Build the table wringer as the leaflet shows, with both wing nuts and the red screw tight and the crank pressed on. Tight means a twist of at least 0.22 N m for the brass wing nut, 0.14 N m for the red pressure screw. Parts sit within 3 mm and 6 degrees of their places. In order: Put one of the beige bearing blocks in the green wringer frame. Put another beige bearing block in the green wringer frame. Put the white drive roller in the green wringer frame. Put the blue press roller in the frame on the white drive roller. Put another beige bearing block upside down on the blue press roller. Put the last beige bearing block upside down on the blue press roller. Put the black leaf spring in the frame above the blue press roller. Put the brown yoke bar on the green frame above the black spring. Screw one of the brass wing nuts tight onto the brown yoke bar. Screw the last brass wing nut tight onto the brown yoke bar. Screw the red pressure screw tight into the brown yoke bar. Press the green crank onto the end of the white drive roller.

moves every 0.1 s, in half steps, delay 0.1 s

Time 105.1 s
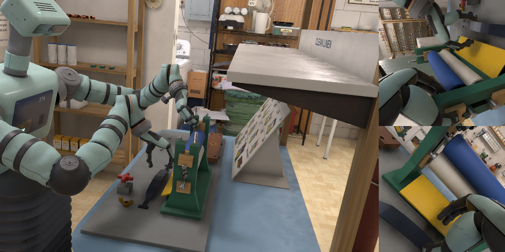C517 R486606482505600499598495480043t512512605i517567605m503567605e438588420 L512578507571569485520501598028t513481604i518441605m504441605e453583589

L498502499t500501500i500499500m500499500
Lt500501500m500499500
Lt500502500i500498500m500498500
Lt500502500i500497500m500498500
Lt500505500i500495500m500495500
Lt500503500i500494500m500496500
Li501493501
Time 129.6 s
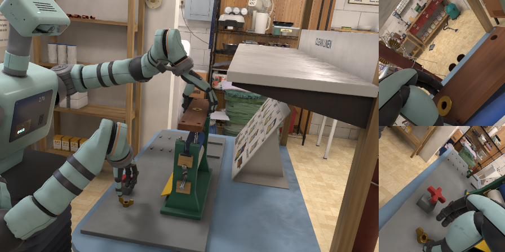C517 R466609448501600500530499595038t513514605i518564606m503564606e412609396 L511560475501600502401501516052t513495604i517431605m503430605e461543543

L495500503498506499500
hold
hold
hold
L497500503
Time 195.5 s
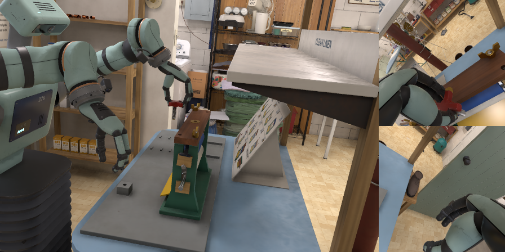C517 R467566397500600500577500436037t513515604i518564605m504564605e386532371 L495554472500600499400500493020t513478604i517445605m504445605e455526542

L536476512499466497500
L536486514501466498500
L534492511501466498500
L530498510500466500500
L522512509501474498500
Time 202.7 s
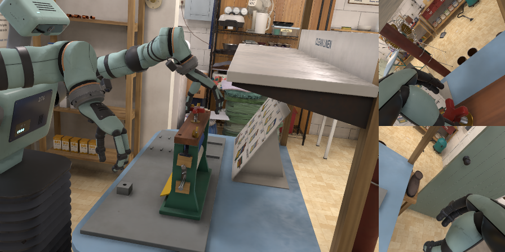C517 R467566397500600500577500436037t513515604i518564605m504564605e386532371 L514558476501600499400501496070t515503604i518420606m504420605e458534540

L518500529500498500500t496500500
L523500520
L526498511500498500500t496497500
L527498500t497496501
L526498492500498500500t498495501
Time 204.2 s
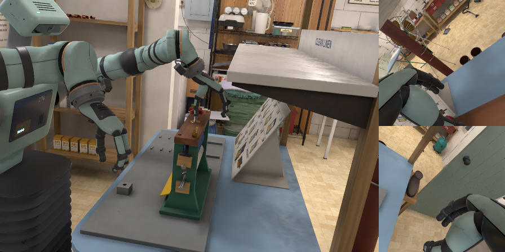C517 R467566397500600500577500436037t513515604i518564605m504564605e386532371 L518559472501600499401501489065t515498605i518420606m504420605e456536530

hold
Lt498505499
L496498505t497504499
Lt496504499
hold
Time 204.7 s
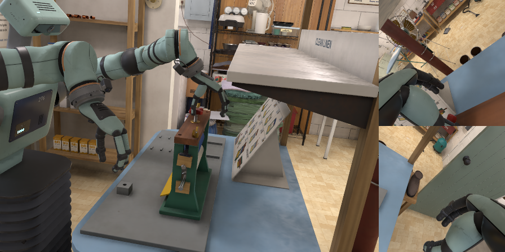C517 R467566397500600500577500436037t513515604i518564605m504564605e386532371 L518559472501600499401501489069t515502604i518420606m504420605e456535531

Lt496502500
Lt496501500
Lt497500500
Lt497499500
Lt497499500
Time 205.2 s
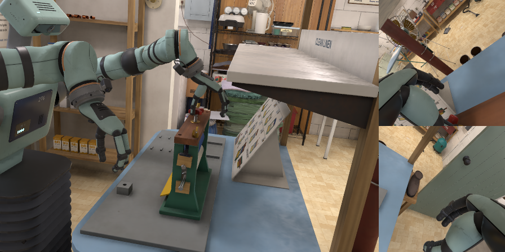C517 R467566397500600500577500436037t513515604i518564605m504564605e386532371 L518559472501600499401501489071t513504604i518420606m504420605e456535531

L486496510t497499500
L475496517498500499500t497499500
L477498526498498499500t498499500
L485498533
L497498535499498502500
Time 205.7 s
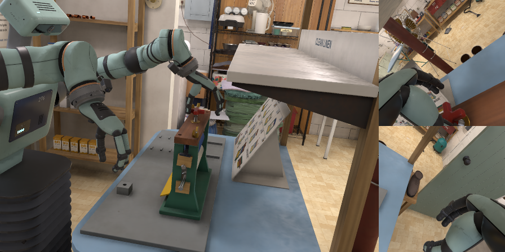C517 R467566397500600500577500436037t513515604i518564605m504564605e386532372 L514559475502600499401501488069t512501604i518420606m504420605e457535537

L509498532
L519498527502498501500
L525498521
L526498511500498500500
L527498502
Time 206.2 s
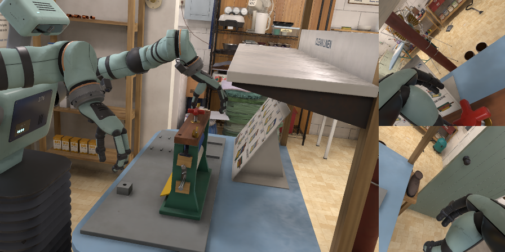C517 R467566397500600500577500436037t513515604i518564605m504564605e386532371 L519559482501600499401501486070t511503604i518420606m504420605e458536542

L524498491500498500500t500497501
L521498481498496499500t501497501
L510498476t503496501
L498498472501498498500
L490498474t504498500
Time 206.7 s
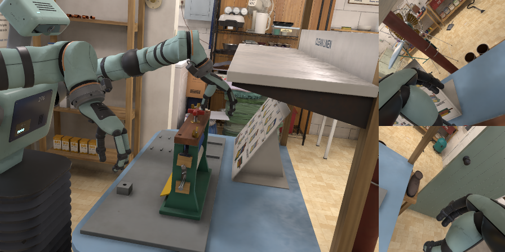C517 R467566397500600500577500436037t513515604i518564605m504564605e386532372 L525560477500600499401500484068t509501605i518420606m504420605e456537531

L478498476501498498500t505500500
L471498486t505502500
L466498495498496499500
L467498506t502504500
L468498515500498500500t500505499
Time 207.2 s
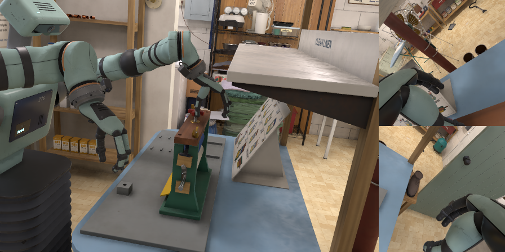C517 R467566397500600500577500436037t513515604i518564605m504564605e386532371 L519560472501600499402501482064t515497605i518420606m504420605e455536529

L473498525t499505499
L479496531499498502500t498505499
L489496534499498502500t497504499
L502496534502498501500t496503499
L512498529500498500500t496501500
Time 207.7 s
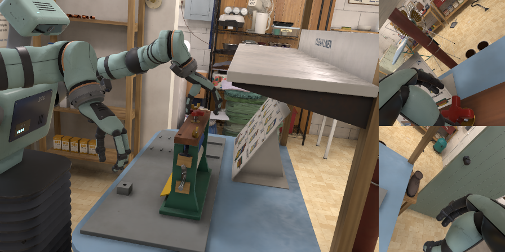C517 R467566397500600500577500436037t513515604i518564605m504564605e386532371 L514560478501600499402501480070t516503604i518420606m504420605e458535539

L519498525499498502500t495499500
L524498516499498502500
L527498507500498500500t497496501
L526498498501498498500t498495501
L525498489501498498500t500494501
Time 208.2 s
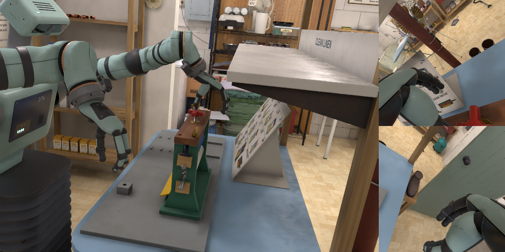C517 R467566397500600500577500436037t513515604i518564605m504564605e386532371 L521560482500600499402500478073t510505604i518420606m504420605e458537539

L517498480500498500500
L506498475t503495501
L494498473499496497500t504496501
L483498474
L475498481501498498500t505500500
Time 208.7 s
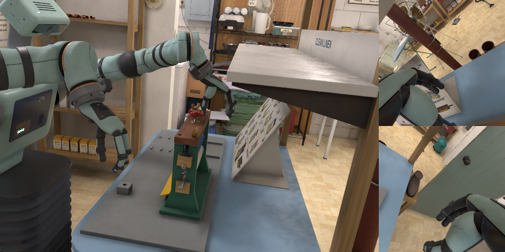C517 R467566397500600500577500436037t513515604i518564605m504564605e386532372 L524560476500600499403500476065t510497605i518420606m504420605e455537527

L470498490t504503500
L476498496500498500500t503505499
Lt502506499
Lt500506499
Lt499506499
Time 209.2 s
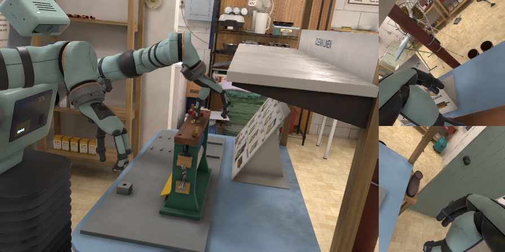C517 R467566397500600500577500436037t513515604i518564605m504564605e386532371 L520561473501600499403501474065t515498605i518420606m504420605e455537527

Lt498506499
hold
Lt498504499
Lt498504500
Lt497503500
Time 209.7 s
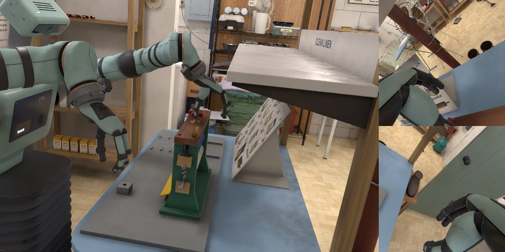C517 R467566397500600500577500436037t513515604i518564605m504564605e386532371 L520561473501600499403501474069t515502604i518420606m504420605e455537527

hold
hold
Lt497501499
L492488506498502499500t498498500
L486466506498504499500t499493501i500504500m500503500
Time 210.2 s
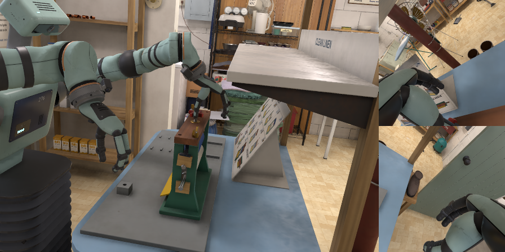C517 R467566397500600500577500436037t513515604i518564605m504564605e386532372 L520560473501600499403501474070t514503604i518420606m504420605e455537527

L476460509500508500500t500485501i500509501m500506500e495476515
L460478512500516500500t500477500i500515501m500509500e509482545
L456498513500518500500t501480499i500513500m500508500e516500554
L464510514499514502500t499507499i500496499m500501500
L478518510499508502500t499509499i500496499m500503500
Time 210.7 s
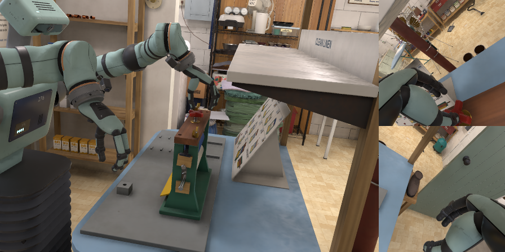C517 R467566397500600500577500436037t513515604i518564605m504564605e386532372 L511556475502600499401502486036t514480605i518435606m504429605e456533536

L491524503t499505499i500500499m500505500
L496520501t500497500i500503500
L497510503t500495500i500505500m500505500
Lt500495500i500505500m500505500
L497496503t500496500i500505500m500505500
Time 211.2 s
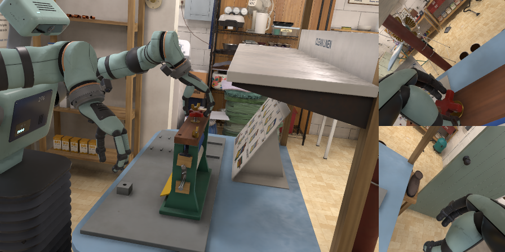C517 R467566397500600500577500436037t513515604i518564605m504564605e386532371 L510561475501600499401501488039t513486605i518434606m504434605e458535541

Lt500496500i500505500m500505500
Lt500496500i500505500m499500500
Lt500496500i500506500
Lt500496500i500506500
Lt500496500i500506500
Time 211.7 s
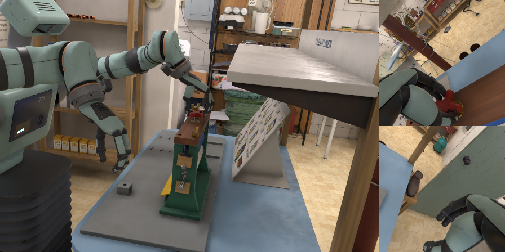C517 R467566397500600500577500436037t513515604i518564605m504564605e386532371 L510561475501600499401501488029t513481605i518441606m503436606e458535541

Lt500496500i500504500
Lt500495500i500500499
Lt500497499i500505499m500502499
Lt501487496i500511497m501506498
Lt502479492i499517494m501509497
L497496501500514500500t502483494i499514495m500507498
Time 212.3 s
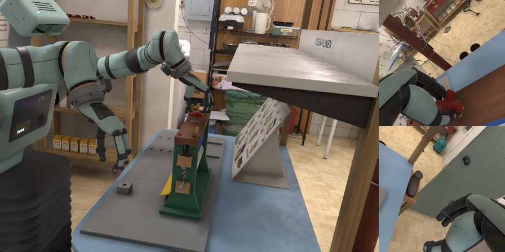C517 R467566397500600500577500436037t513515604i518564605m504564605e386532371 L510561475501600499401501488022t513476604i518446605m504437605e458535541

L497496501500538500500m500507499
L497496501500564500500t502483494m499505499
L496496501500584500500
L496496501500594500500t502482494i501514496
L496496501500600500500t502479493i501516495m500506499
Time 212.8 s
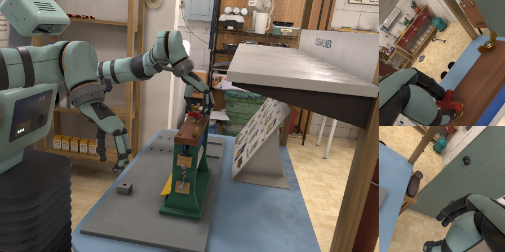C517 R467566397500600500577500436037t513515604i518564605m504564605e386532371 L510561475500600499409500542020t513475604i516447605m503439605e461542549

L494496500500590500500t502477491i500517493m500507498
L492498499500570500500t500479493i500517494m500505499
L492496498500552500500t499477491i500519493
L492496499500540500500t498476490i501520492m500504499
L490496499500528500500
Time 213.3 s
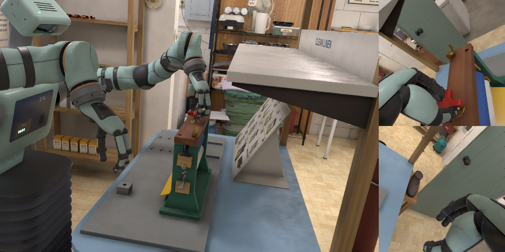C517 R467566397500600500577500436037t513515604i518564605m504564605e386532371 L510561476500600499453501588018t517475604i516446606m503441605e463550550

L490496499500514500500t497477490i500519492
Lt495477490
hold
L492496498502502501500
L492496498t495478491
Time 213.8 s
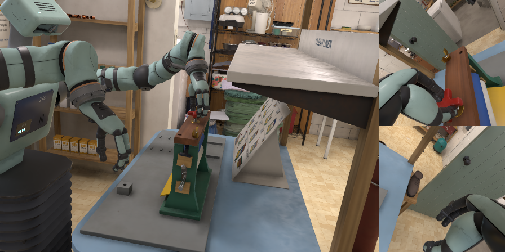C517 R467566397500600500577500436037t513515604i518564605m504564605e386532371 L510561476500600498463501593017t517474604i514445605m503442604e463551549

Lt494478490i502521491
L492496498502510501500i502520492m500502499
L492496499502528501500i503521491
L492496499500534500500t494476490i504522492m500505498
L492496498500520500500
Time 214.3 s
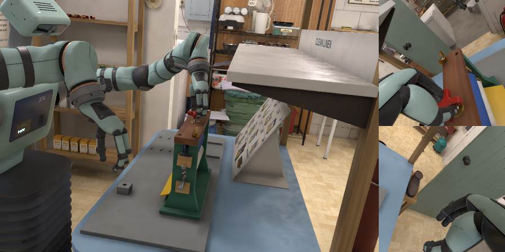C517 R467566397500600500577500436037t513515604i518564605m504564605e386532371 L510561476499600499472501596016t518473603i514445605m503443604e463551547

L486496498t486476490i500521492
Lt483474489i498520493
hold
hold
L488498498502490501500t493487496i500511497m500502500
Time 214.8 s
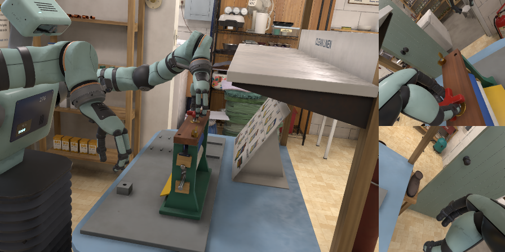C517 R467566397500600500577500436037t513515604i518564605m504564605e386532371 L510561476500600499479501598016t522474604i517446606m503445603e463551546

L488498498502476501500t501500500i501501500m500501500
L486496498502476501500t502501500i501500500m500500499
L488498498502480501500t503501499i501499499m500500499
L490498499500488500500t502502499i501499499m500499499
Lt502502500i501498500m500499500
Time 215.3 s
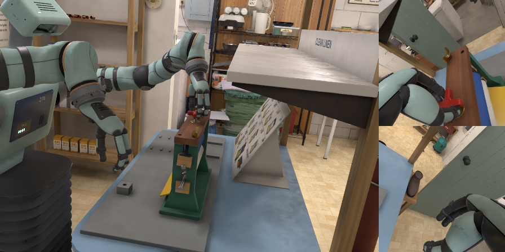C517 R467566397500600500577500436037t513515604i518564605m504564605e386532371 L510561476500600499460501592022t521477604i516444606m503442604e463551549

Lt499509500i502490499m500491500
Lt495516500i502484499m500483501
Lt492516500i502484498m500486501
Lt493508500m501494501
Lt496501500i500499500m501501501
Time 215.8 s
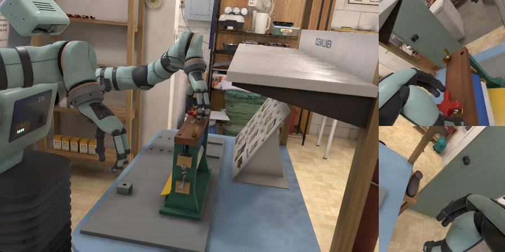C517 R467566397500600500577500436037t513515604i518564605m504564605e386532371 L509561475500600499460501592054t516493604i518427605m503426605e463551549

Li499504501m500503501
hold
L499496504
Li500501500
hold
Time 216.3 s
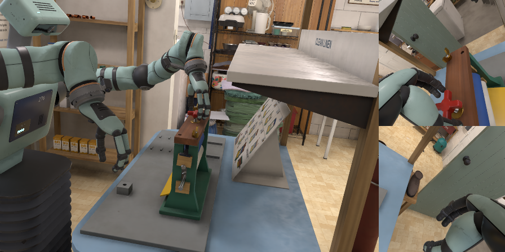C517 R467566397500600500577500436037t513515604i518564605m504564605e386532371 L510561475500600499460501591050t513492604i517429605m503429606e463551549

hold
L497480503500488500500
L497462503500478500500
L497456510500476500500
L499458523500478500500t499499500
L500468552500494500500
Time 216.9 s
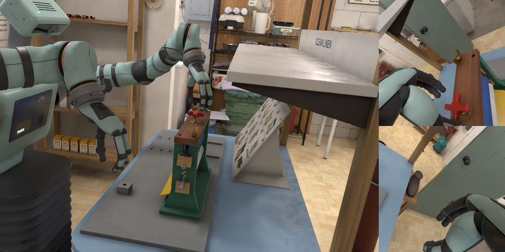C517 R467566397500600500577500436037t513515604i518564605m504564605e386532371 L510554476499600499446500584050t513492604i518430605m503429606e462546549

L503478583500512500500t500498500i500501500
L503484600500522500500t500499500m500501500
L505486607500524500500t500499500
L504492606500524500500
L502502606500524500500t500499500i500501500
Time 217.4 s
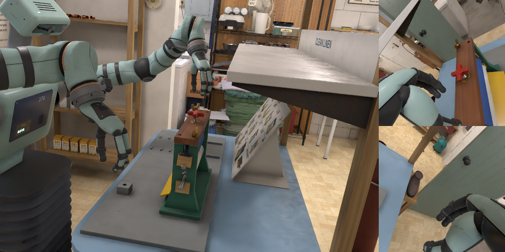C517 R467566397500600500577500436037t513515604i518564605m504564605e386532371 L511549500500600499458501591048t513491604i518430605m503430606e462546564

L500518605501524503500
L497538600501522503500t500499500m500501499
L496556589500520500500
L497568581500520500500m500501500
L498572577501518503500
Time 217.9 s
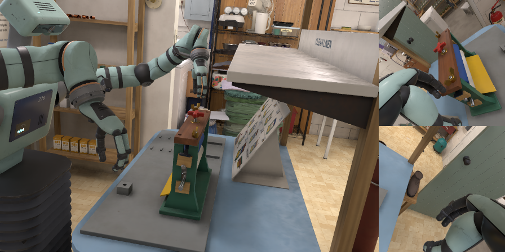C517 R467566397500600500577500436037t513515604i518564605m504564605e386532371 L512557524500600499475501597047t513490604i518431605m503431605e458554582

L499574573501516503500t500499500
L500576571502516501500
L502578572500518500500t500499500i500501500
L502576572500516500500
L502574566502514501500
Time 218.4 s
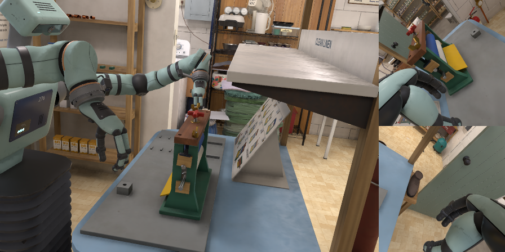C517 R467566397500600500577500436037t513515604i518564605m504564605e386532371 L513581547499600499494501600045t513489604i518431605m503431605e453567593

L500568546502510501500
L500558525500506500500
L499534510
hold
hold
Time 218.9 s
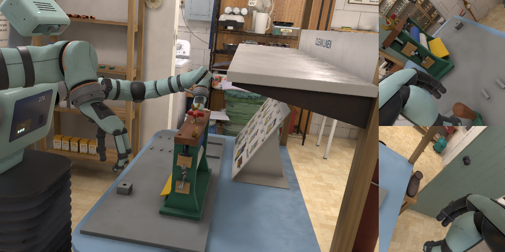C517 R467566397500600500577500436037t513515604i518564605m504564605e386532371 L513596556499600499500501600045t513489604i517432605m503431605e450575597

hold
hold
L498498499
L497508501
L495524503502502501500
L495530503
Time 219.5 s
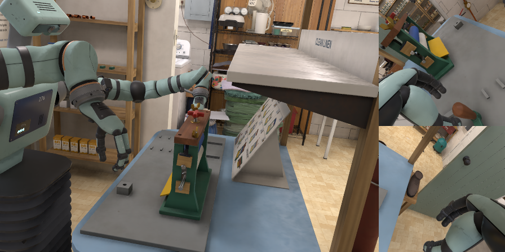C517 R467566397500600500577500436037t513515604i518564605m504564605e386532371 L513597556499600499500501600045t513489604i517432605m503431605e449576597

L495528503
L496524501
L497520501
L497514501
hold
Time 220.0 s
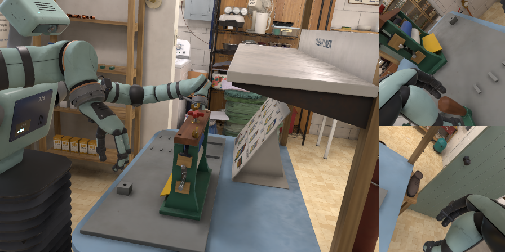C517 R467566397500600500577500436037t513515604i518564605m504564605e386532371 L513605557499600500501500600045t513489604i517432605m503431605e448580597

hold
Lt500497500i500503500m500503500
Lt500495500i500505500m500505500
Li500505500m500505500
Lt500496500i500505500m500505500
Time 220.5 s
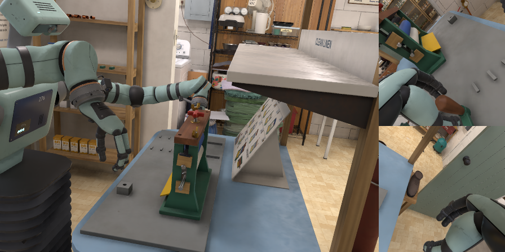C517 R467566397500600500577500436037t513515604i518564605m504564605e386532371 L513606557499600500501500600038t513486604i517435605m503435605e448581597

Lt500496500i500505500m500505500
Li500505500m500505500
Lt500496500i500505500m500505500
Lt500496500i500505500m500505500
Li500505500m500505500
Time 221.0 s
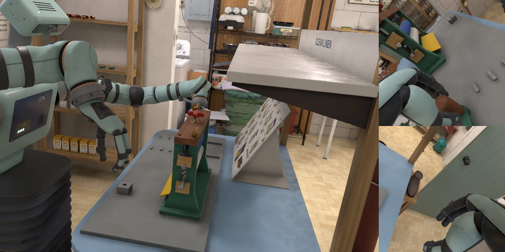C517 R467566397500600500577500436037t513515604i518564605m504564605e386532371 L513606557499600500501500600026t513481604i517442605m503442605e448581597

Lt499496500i500499500m500505500
Lt499496500i500498500m500505500
Lt500496500m500506500
L498492499i500503499m500502499
L497474501t501490497i500508498m501504498
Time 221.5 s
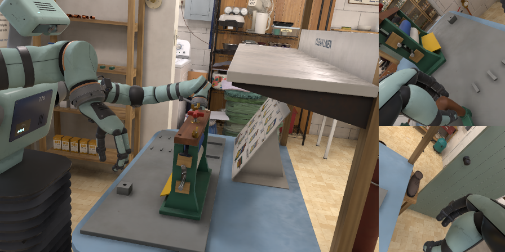C517 R467566397500600500577500436037t513515604i518564605m504564605e386532371 L513606557499600500501500600020t513477605i517443605m503447606e448581597

L496452501t501482494i500513496m501506496
L496440501t502480493i500512497m501507497
L498442499t501484494i499509497
L498464499t501482494i499511497m500507497
L498486499t501480493i499512496m500508497
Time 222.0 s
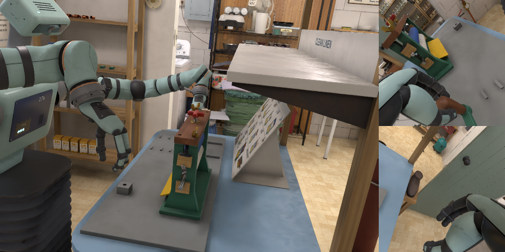C517 R467566397500600500577500436037t513515604i518564605m504564605e386532371 L513595557499600500501500600016t513475604i518447605m504447605e450574597

hold
hold
Lm500508496
hold
L496496499
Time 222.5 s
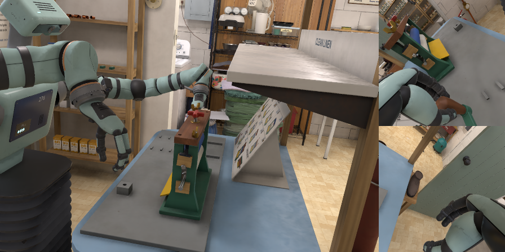C517 R467566397500600500577500436037t513515604i518564605m504564605e386532371 L513594557499600500501500600015t513475604i518447605m503448605e450574597

L495494496
hold
L496496499
hold
hold
L473498479501494498500
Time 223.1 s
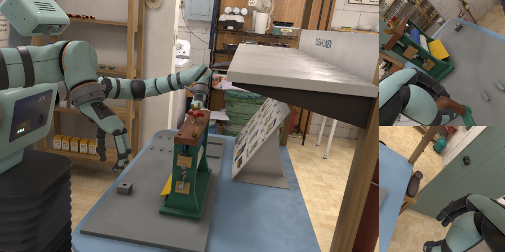C517 R467566397500600500577500436037t513515604i518564605m504564605e386532371 L512594556499600500501500600015t513475604i518447605m503448605e450574597

L445500455501488498500e474528527
L426500443500484500500
L418498434497482501500
L422500422497480501500
L433504413499476502500
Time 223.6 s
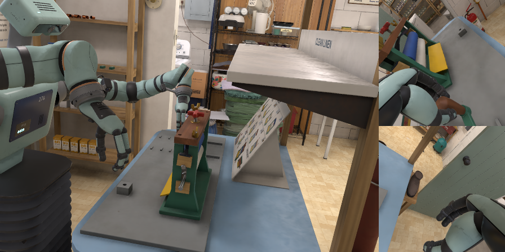C517 R467566397500600500577500436037t513515604i518564605m504564605e386532371 L496594542500600500487500599015t513475604i518447605m503448605e443578605

L454506401499476502500
L473508395497476501500e534518454
L486514401498476499500e537524445
L492524415498480499500
L493538445498488499500
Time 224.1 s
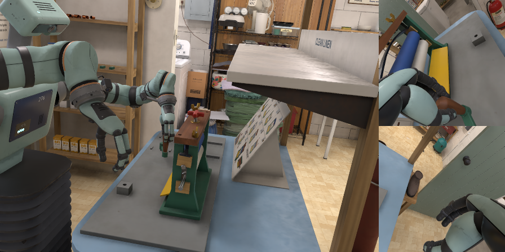C517 R467566397500600500577500436037t513515604i518564605m504564605e386532372 L487598516499600500465499594015t513475604i518447605m503448605e447582598

L496546473
L497530491498498499500
L498508499
hold
hold
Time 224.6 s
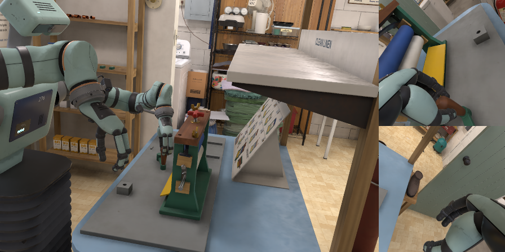C517 R467566397500600500577500436037t513515604i518564605m504564605e386532371 L487606510499600500461500592015t513475604i518447605m503448605e449587593

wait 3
L499498502
hold
hold
Lt501485495i499510497m501505498
Lt500495499i500503499m500502500
Lt500501500i500499500m500499500
Lt500501500i500499500
Lt500502500i500498500m500498500
Lt500502500i500498500m500498500
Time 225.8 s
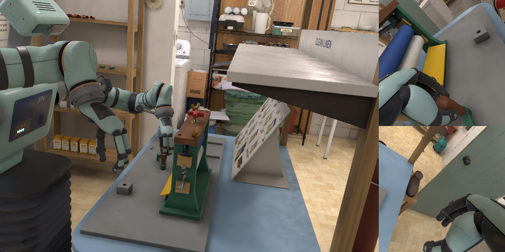C517 R467566397500600500577500436037t513515604i518564605m504564605e386532371 L487606510499600499461500592019t513477604i518445605m503446605e449588593

Lt500506500i500494500m500493500
Lt500511500i500489500m500488500
Lt500512500i500488500m500487500
hold
Lm501495500
hold
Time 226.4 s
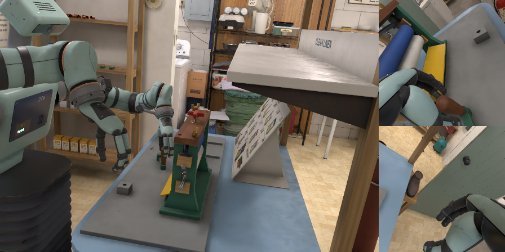C517 R467566397500600500577500436037t513515604i518564605m504564605e386532371 L487606510499600499462500592045t513489604i518432605m503432605e449588593

hold
hold
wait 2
R502506532500494500500 L499470502
R506518565500486500500 L501444504
R507522582500484500500 L500440513500498500500
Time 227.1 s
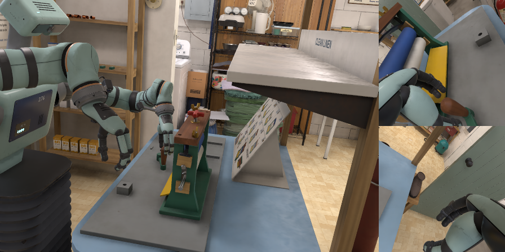C517 R467567400500600500578500438037t513515604i518564605m504564605e388532372 L487604510499600499462500592048t513491604i518431605m504430605e449586593

R505524594500482500500 L498442527500496500500
R506524599500480500500 L495452555500490500500
R508524599501480498500 L494464582500486500500e463478555
R510524600503480499500 L495470595500484500500
R512524599502478501500 L493472599500482500500
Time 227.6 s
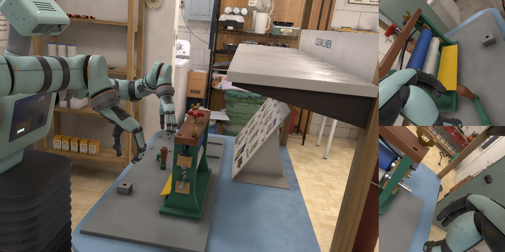C517 R471575428501600499589499454037t513515604i518564605m504564605e402530378 L487590525500600499454501589048t513491604i518431605m504430605e446576602

R513524597500478500500 L493472599500482500500
R512522599500480500500m500501500 L495470601501482503500
R510520598502480501500 L495468601501482503500e436468549
R510520598503480499500e558506563 L495468599500480500500
R510520598501480498500 L495468601502480501500
